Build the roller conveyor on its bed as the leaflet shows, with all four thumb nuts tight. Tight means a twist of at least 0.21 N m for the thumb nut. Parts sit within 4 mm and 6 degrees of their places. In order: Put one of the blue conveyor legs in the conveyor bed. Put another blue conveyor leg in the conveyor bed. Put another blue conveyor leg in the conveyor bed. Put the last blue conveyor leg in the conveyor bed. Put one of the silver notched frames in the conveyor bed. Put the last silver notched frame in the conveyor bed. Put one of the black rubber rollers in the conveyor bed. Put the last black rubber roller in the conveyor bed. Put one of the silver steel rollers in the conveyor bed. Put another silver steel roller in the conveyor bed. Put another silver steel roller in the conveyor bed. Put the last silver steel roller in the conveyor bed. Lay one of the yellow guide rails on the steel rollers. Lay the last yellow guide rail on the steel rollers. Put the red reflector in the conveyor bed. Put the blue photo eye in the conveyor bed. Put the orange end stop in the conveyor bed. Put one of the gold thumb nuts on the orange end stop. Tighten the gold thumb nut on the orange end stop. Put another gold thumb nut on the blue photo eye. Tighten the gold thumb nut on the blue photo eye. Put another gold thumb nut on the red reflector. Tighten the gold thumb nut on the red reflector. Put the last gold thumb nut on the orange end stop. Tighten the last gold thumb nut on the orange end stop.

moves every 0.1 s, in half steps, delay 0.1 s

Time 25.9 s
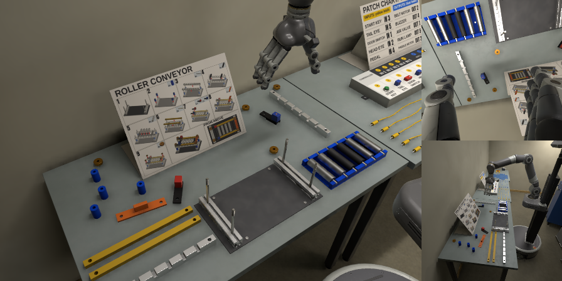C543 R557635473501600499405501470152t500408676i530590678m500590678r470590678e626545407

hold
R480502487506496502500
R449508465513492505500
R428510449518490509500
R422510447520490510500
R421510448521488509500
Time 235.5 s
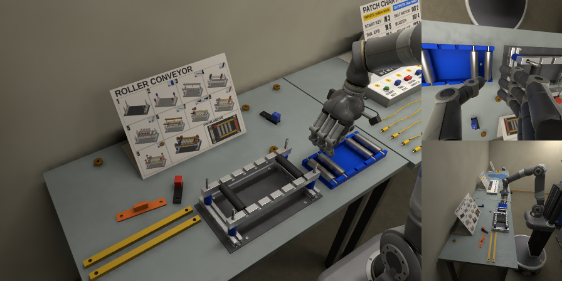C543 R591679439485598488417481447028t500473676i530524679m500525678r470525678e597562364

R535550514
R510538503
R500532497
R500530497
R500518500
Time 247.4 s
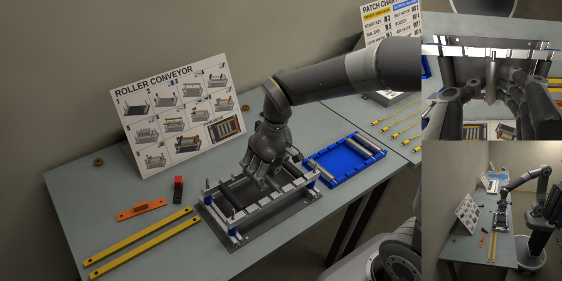C543 R537680411497600496416495446020t500478676i530521678m500521678r470520678e592559348

R500488500
R500490500
R500494500
hold
hold
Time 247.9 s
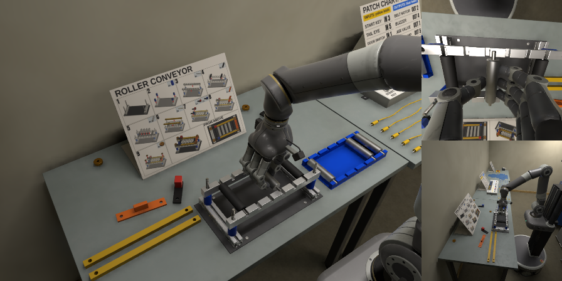C543 R537678411497600496416495446020t500478676i530521678m500521678r470520678e592559347

hold
R492498494498498506500
R483496489494498511500
R478496486493498512500
R478498486493498512500
R478498486493500512500
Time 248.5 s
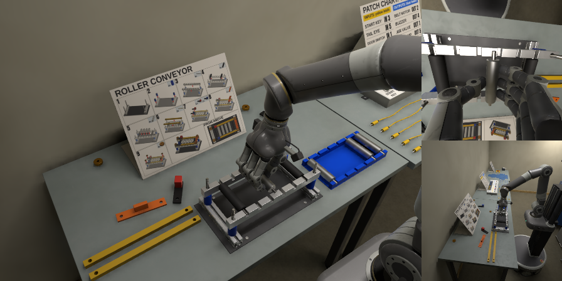C543 R532678407489599491418486445020t500478676i530521678m500521678r470520678e593559347

R480496487492500514500
R480500487492498514500
R480502487493500512500
R478502486491500511500
R480502484491500511500
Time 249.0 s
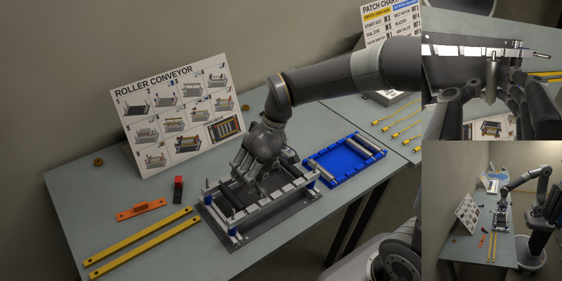C543 R526678403478596484420472446020t500478676i530521678m500521678r470520678e592559348

R481502485493500512500
R483500486494500511500
R489498491497500508500
hold
Rt500520492i500489496
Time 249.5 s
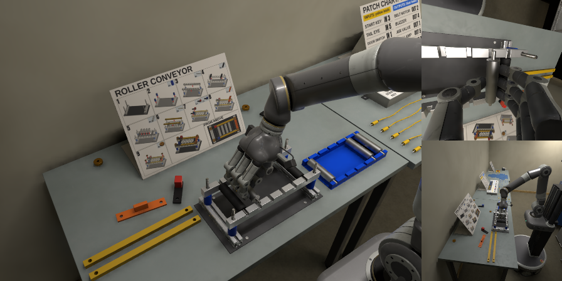C543 R522678401470593480423464448020t500478676i530521678m500521678r470520678e592559348

hold
hold
R502502501
R502502504498502499500
R502504504
R502504504500502500500
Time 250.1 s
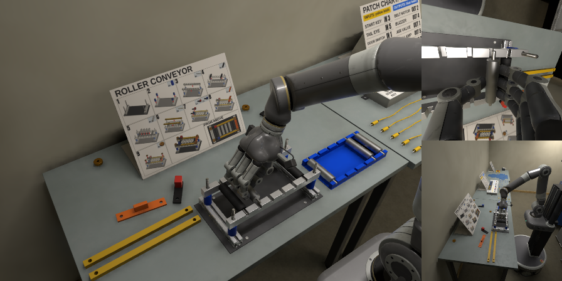C543 R522679401471593479422464449020t500478676i530521678m500520678r470520678e592560349

R500506503
R500508500
R500508500
R500508500
R500508500
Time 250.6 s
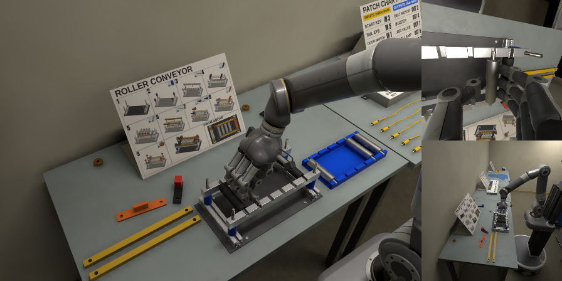C543 R522681401470593480422464449020t500478676i530521678m500521678r470520678e591560350

R500508500
R503508500
R503508500
hold
hold
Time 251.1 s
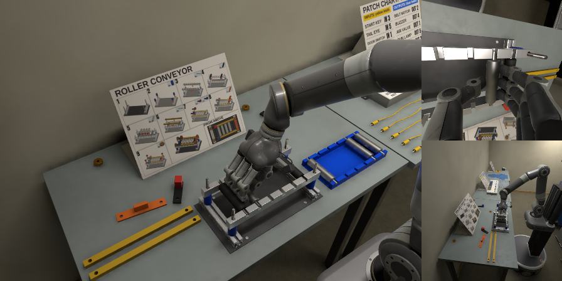C543 R522683401470593480422464449020t500478676i530521678m500521678r470520678e590560351

R502500501
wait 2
Rt500510496i500494498m500493498r500494498
Rt500499500i500499500m500499500r500499500
R503500502t500498500i500501500m500501500r500501500
Rt500498500i500503500m500503500r500503500
Rt500497500i500503500m500503500r500503500
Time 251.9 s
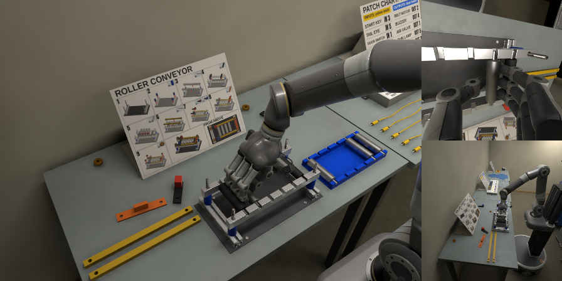C543 R522683401470593480422464449024t500475676i530523678m500523679r470523678e590560351

Rt500498500
hold
hold
hold
hold
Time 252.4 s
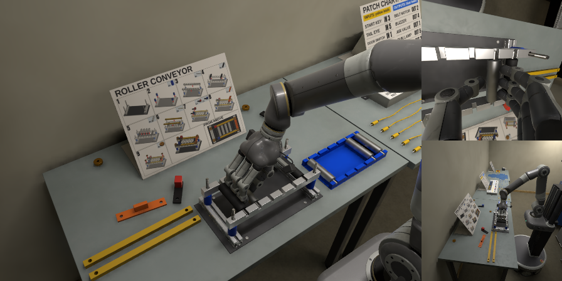C543 R523683402470593480422464449028t500473676i530525678m500524679r470525678e590560351

Rm500501500
Rm500501500
R503496502m500501500
R506484505m500501500
R508474506i500499500m500501500
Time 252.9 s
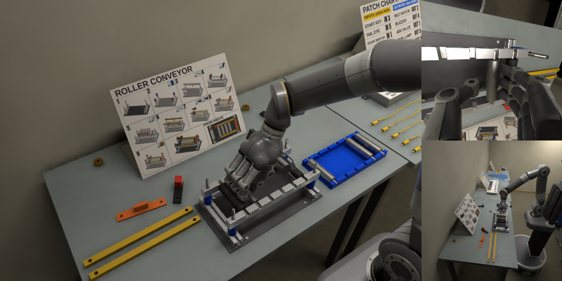C543 R523682402470593480422464449029t500473676i530525678m500525679r470525678e591560351

R508468503
R506464502i500500499
R503462502t500499500i500501500
R503472502i500501500
hold
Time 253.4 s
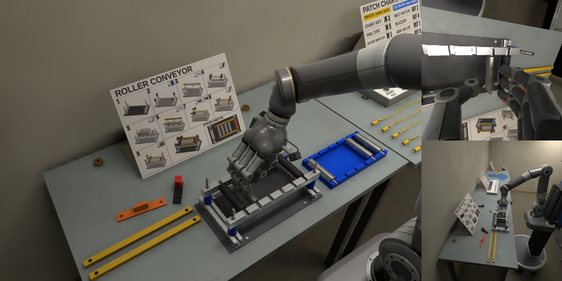C543 R525672403470593480422464449030t500473676i530525678m500526679r470525678e594559346

R500498500
hold
hold
R515486510
R529470518
R535464520
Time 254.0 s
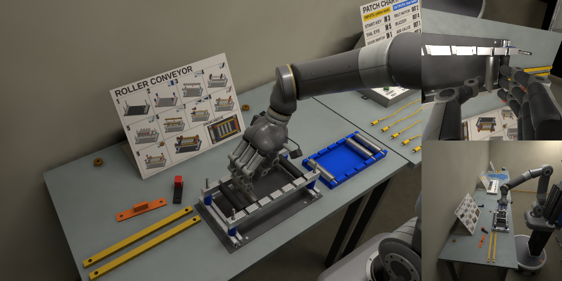C543 R527670404470593480422464449030t500473676i530525678m500526679r470525678e595559345

R538470522t500499500i500501501r500502500
R554484535503500492500
R574494545508500483500i500501500r500501500
R582500551510500480500
R582500554512500481500
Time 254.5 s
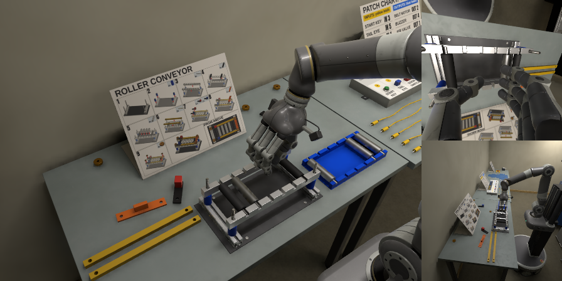C543 R543665414477596484420472448031t500472676i530526678m500526679r470526678e598558343

R585500554510500480500
R586498552510500480500
R585498554510502480500
R583500553512502481500
R579512542507500488500
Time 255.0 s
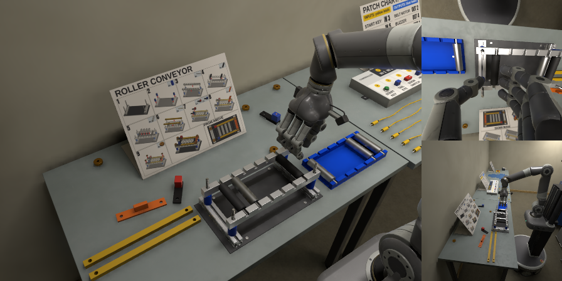C543 R566664429493600494416491446031t500472676i530526678m500526679r470526678e598559346

R573526530
R571532526
R567534522
R543544513
R518558504
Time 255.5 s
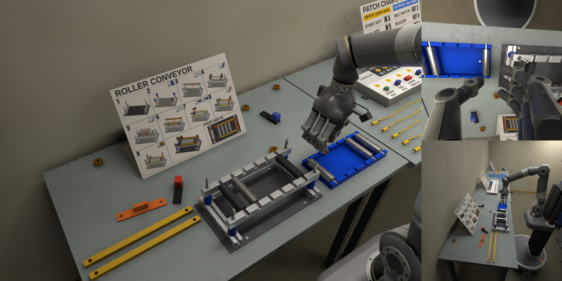C543 R586672436497600495416495446031t500472676i530526678m500526679r470526678e598560353

R507564498
R505562497
R502550497
R500538497
R500532500
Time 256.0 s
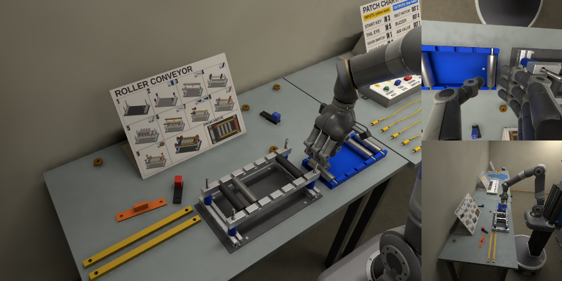C543 R587688436497600495416495446031t500472676i530526678m500526679r470526678e596561360

R500530500
R500520500
hold
R500498500
hold
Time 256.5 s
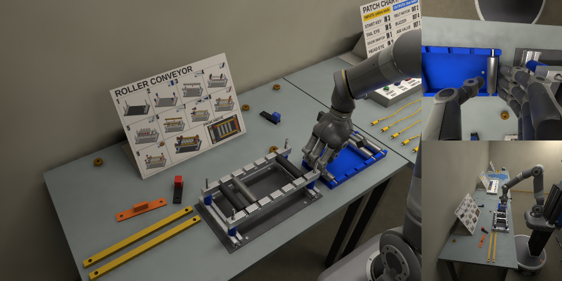C543 R587693436497600496416495446031t500472676i530526678m500526679r470526678e595562363

R498502499t500501500m500499500r500499500
R500510497502500497500i500499500
R498520496505500497500
R497524495505500497500
R499524494504498495500i500499500
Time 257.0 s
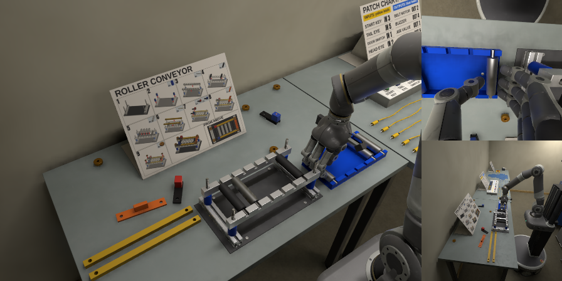C543 R587697436499600498416499446029t500472676i530526678m500525679r470525678e594562363

R500520497
R500516500501500498500
R500514500
R500512500
R500508500
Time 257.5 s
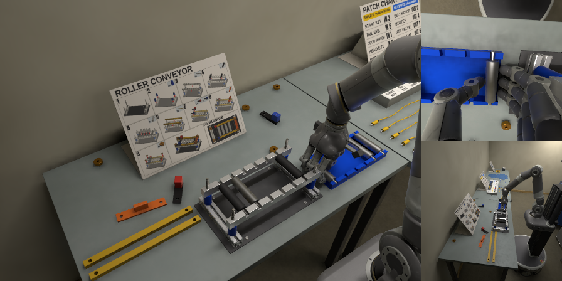C543 R587701435501600499416501446029t500473676i530525678m500525679r470525678e593563366

hold
hold
hold
Rt500505500i500495500m500494500r500494500
hold
Rt500505500i500495500m500494500r500494500
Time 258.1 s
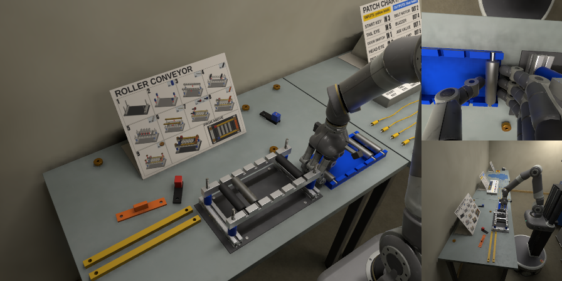C543 R587702435501600499416501446023t500475676i530522678m500521679r470522679e593563366

Rt500499500i500499500m500498499r500499500
Rt500508497i500497499m500495498r500496498
Rt500516494i500493498m500491497r500492497
Rt500523491i500490496m500488496r500489496
Rt500521491i500490496
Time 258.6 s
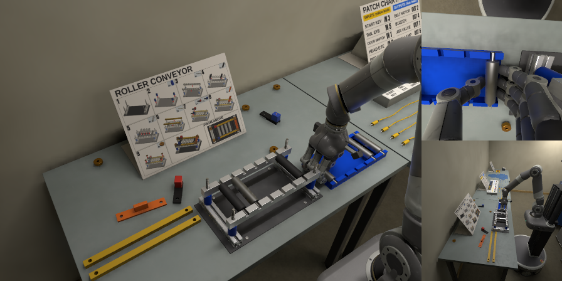C543 R587702435501600499416501446020t500477676i530520678m500520678r470520678e593563366

Ri500489496r500489496
R500494500
R500486500m500488496
R500478500
R500472500
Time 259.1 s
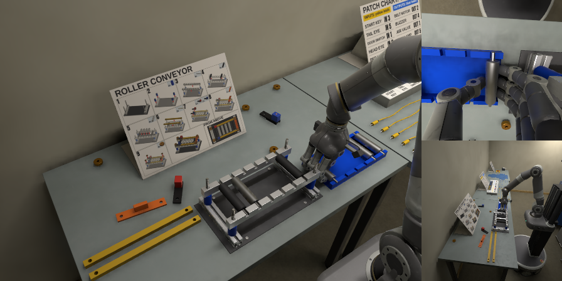C543 R587699435501600500416501446020t500477675i530520678m500520678r470520678e594563364

R500474500
R500486500
hold
hold
hold
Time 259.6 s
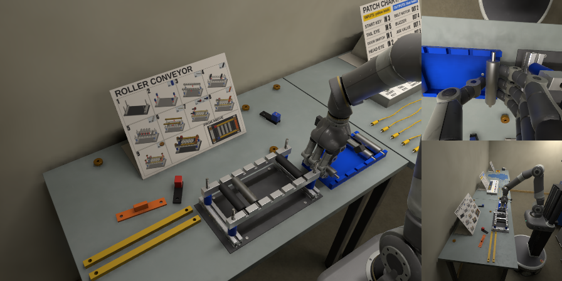C543 R587696435501600500416501446019t500478675i530520678m500520678r470520678e595562362

R500478500t500519493i500490497
R500454500
R498444503t500517494m500489496r500490497
R495444509i500491497
R491444511
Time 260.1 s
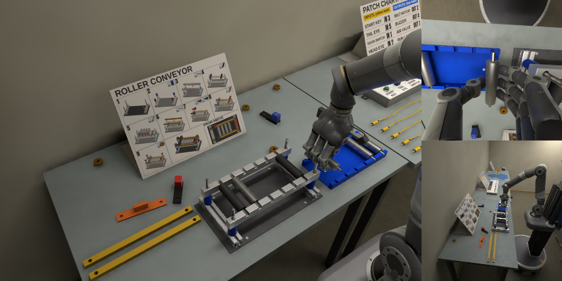C543 R586685436501600500416501445019t500477675i530520678m500520678r470520678e596560355

R491444508
R491446508
R489448507
R482460501496500505500
R474472495491500511500
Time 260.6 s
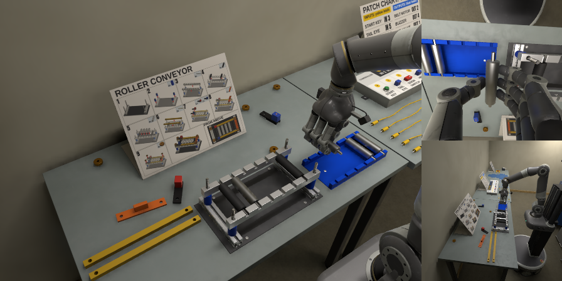C543 R583671438500600499416499445019t500477675i530520678m500520678r470520678e598559351

R469476494490500513500
R465478490490500513500
R458486479493500512500
R449498471493500512500
R447500464491500511500
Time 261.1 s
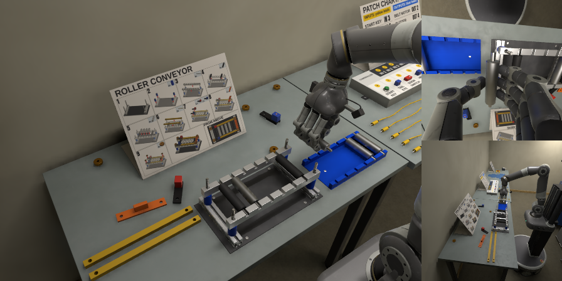C543 R572666433488599491417485446019t500477675i530520678m500520678r470520678e598559350

R447500461491500511500
R444500461492500514500
R444500461492500514500
R444506464494500511500
R443510466495500509500
